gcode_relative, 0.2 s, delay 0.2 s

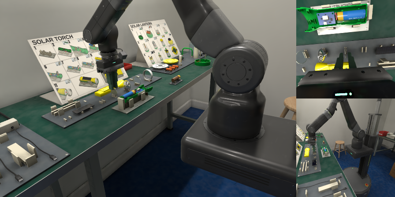R 571 -50 58, 0 0 -100, 7 100 0, 14. Base. Camera -31 561 370, 52 -75 -41, -83 -55 -5

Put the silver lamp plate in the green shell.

G91 G1 X-0.2 Y0.0 Z-2.7
